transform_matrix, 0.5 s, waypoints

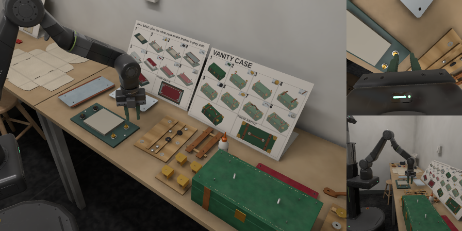R 612 -61 62, 0 0 -100, 93 -36 0, 30. Base. Camera 312 -955 834, 37 68 -64, 88 -48 0
matrix: 0.356 0.935 -0.004 0.612 0.935 -0.356 0.004 -0.061 0.002 -0.005 -1.000 0.062; gripper: 0.030
base: 0.000 0.000 0.000

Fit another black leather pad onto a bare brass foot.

matrix: 0.551 0.834 0.003 0.691 0.834 -0.551 0.002 -0.195 0.003 0.001 -1.000 0.059
